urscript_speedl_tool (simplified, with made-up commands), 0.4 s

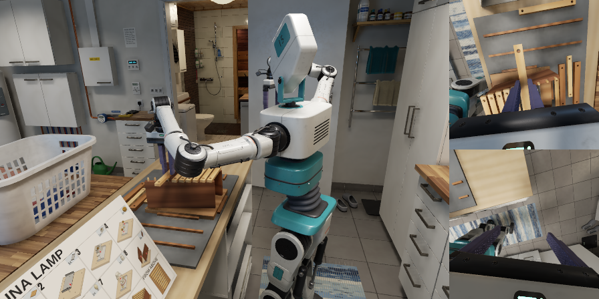R 261 325 1635, 0 100 0, 60 0 80, 128. L -233 437 1024, 1 100 -1, -97 1 24, 20. Base. Camera 647, -1 33 94, 100 3 0

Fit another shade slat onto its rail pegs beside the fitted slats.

right: speedl(in_tool([0.000, 0.000, 0.000, 0.00, 0.00, 0.00]), a=5)
right: rq_move(0)
left: speedl(in_tool([-0.234, 0.036, 0.012, 0.00, 0.00, 0.00]), a=5)
left: rq_move(235)
set_base([0.000, 0.000, 0.000])
